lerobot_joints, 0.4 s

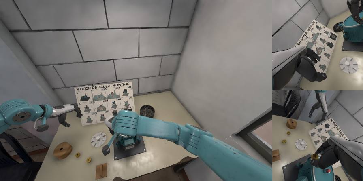R joints 52 5 -71 113 25 -91 44, 360 99 978, 0 0 -100, 75 66 0, 10, tips 16 29 124, 16 63 125, 6 45 63. L joints 24 76 -27 120 66 -53 13, 434 332 987, 0 0 -100, -91 42 0, 48, tips 15 -16 125, 24 -78 125, 6 -79 126. Torso joints 365. Base. Camera 135 -3 1432, 77 -3 -63, -4 -100 0
{"right_j1.pos": 51.9, "right_j2.pos": 4.6, "right_j3.pos": -70.7, "right_j4.pos": 113.4, "right_j5.pos": 24.7, "right_j6.pos": -91.0, "right_j7.pos": 44.1, "right_grip.pos": 10, "right_thumb_x.pos": 16.0, "right_thumb_y.pos": 29.1, "right_thumb_z.pos": 124.4, "right_index_x.pos": 15.7, "right_index_y.pos": 63.3, "right_index_z.pos": 125.4, "right_middle_x.pos": 6.4, "right_middle_y.pos": 44.9, "right_middle_z.pos": 62.7, "left_j1.pos": 23.6, "left_j2.pos": 75.7, "left_j3.pos": -27.4, "left_j4.pos": 120.0, "left_j5.pos": 66.2, "left_j6.pos": -53.4, "left_j7.pos": 13.2, "left_grip.pos": 50, "left_thumb_x.pos": 14.8, "left_thumb_y.pos": -15.8, "left_thumb_z.pos": 124.5, "left_index_x.pos": 23.7, "left_index_y.pos": -78.1, "left_index_z.pos": 125.3, "left_middle_x.pos": 6.0, "left_middle_y.pos": -78.5, "left_middle_z.pos": 125.7, "t1.pos": 365.1, "forward.pos": 0.0, "left.pos": 0.0, "turn_left.pos": 0.0}

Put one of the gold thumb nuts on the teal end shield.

{"right_j1.pos": 51.5, "right_j2.pos": 4.9, "right_j3.pos": -71.2, "right_j4.pos": 113.2, "right_j5.pos": 24.1, "right_j6.pos": -90.4, "right_j7.pos": 44.1, "right_grip.pos": 0, "right_thumb_x.pos": 16.6, "right_thumb_y.pos": 39.6, "right_thumb_z.pos": 121.6, "right_index_x.pos": 17.2, "right_index_y.pos": 52.5, "right_index_z.pos": 122.4, "right_middle_x.pos": 6.4, "right_middle_y.pos": 44.9, "right_middle_z.pos": 62.6, "left_j1.pos": 23.6, "left_j2.pos": 75.7, "left_j3.pos": -27.4, "left_j4.pos": 120.0, "left_j5.pos": 66.2, "left_j6.pos": -53.4, "left_j7.pos": 13.2, "left_grip.pos": 50, "left_thumb_x.pos": 15.0, "left_thumb_y.pos": -15.5, "left_thumb_z.pos": 124.5, "left_index_x.pos": 23.5, "left_index_y.pos": -78.0, "left_index_z.pos": 125.6, "left_middle_x.pos": 5.9, "left_middle_y.pos": -78.7, "left_middle_z.pos": 125.8, "t1.pos": 365.1, "forward.pos": 0.0, "left.pos": -0.1, "turn_left.pos": 0.0}
